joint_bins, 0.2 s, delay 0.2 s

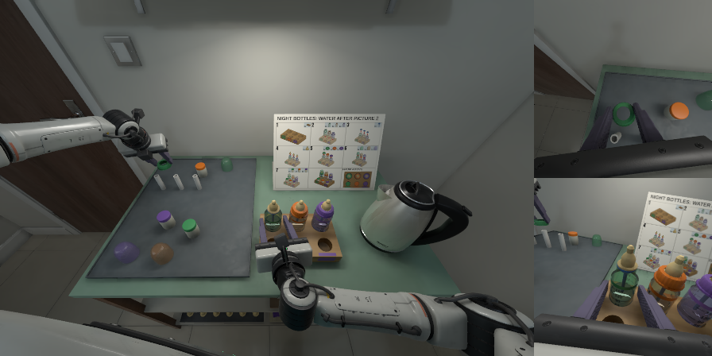R joints 44 18 -94 114 -22 -79 -97, 453 60 71, 85 31 -42, 34 -94 0, 63. L joints 95 63 -113 73 -105 51 48, 612 543 108, 45 23 -86, 46 -89 0, 45. Torso joints 384. Base. Head 12 44. Camera 150 17 557, 70 15 -69, 21 -98 0

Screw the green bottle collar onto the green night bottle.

128 128 128 127 128 129 128 126 133 133 134 154 128 135 117 86 128 128 128 128 128 128
